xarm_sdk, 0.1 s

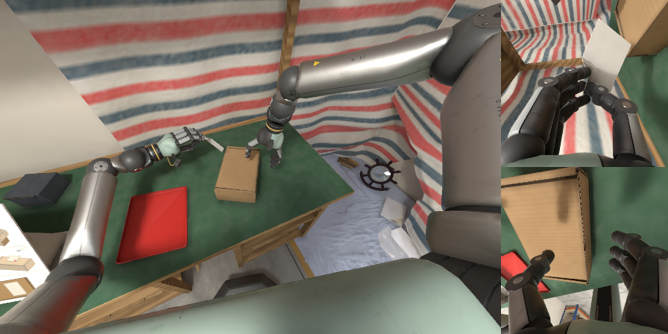R 566 -134 870, 5 20 -98, -27 -94 -21, 82, tips 0 -55 145, 23 46 147, 0 45 147, -23 45 147. L 666 99 927, 45 -89 -5, 13 12 -98, 0, tips 0 9 144, 23 0 145, 0 -4 147, -23 4 144. Base. Head -10 50. Camera 131 -13 1352, 63 -11 -77, -17 -99 0
right.set_servo_cartesian([565.5, -134.3, 869.6, -167.8, 0.2, -15.9])
right.set_gripper_position(553)
right.move_thumb(0.0, -55.0, 145.2)
right.move_index(23.0, 45.8, 146.6)
right.move_middle(0.0, 44.8, 146.6)
right.move_ring(-23.0, 45.4, 146.6)
left.set_servo_cartesian([666.2, 98.7, 926.9, -92.9, 9.9, -154.0])
left.set_gripper_position(0)
left.move_thumb(0.0, 9.3, 143.7)
left.move_index(23.0, -0.3, 145.4)
left.move_middle(0.0, -3.7, 146.6)
left.move_ring(-23.0, 3.9, 143.7)
base.move(0.0, 0.0, 0.0)
head.move(-9.9, 50.0)

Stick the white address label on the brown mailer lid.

right.set_servo_cartesian([563.5, -145.4, 869.0, -165.8, 0.0, -15.9])
right.set_gripper_position(481)
right.move_thumb(0.0, -45.0, 145.2)
right.move_index(23.0, 43.2, 146.6)
right.move_middle(0.0, 43.4, 146.6)
right.move_ring(-23.0, 42.9, 146.6)
left.set_servo_cartesian([652.7, 80.0, 928.1, -92.2, 9.9, -154.4])
left.set_gripper_position(4)
left.move_thumb(0.0, 1.1, 139.9)
left.move_index(23.0, 1.9, 144.5)
left.move_middle(0.0, 10.0, 139.7)
left.move_ring(-23.0, 4.1, 143.5)
base.move(0.0, -0.2, 0.0)
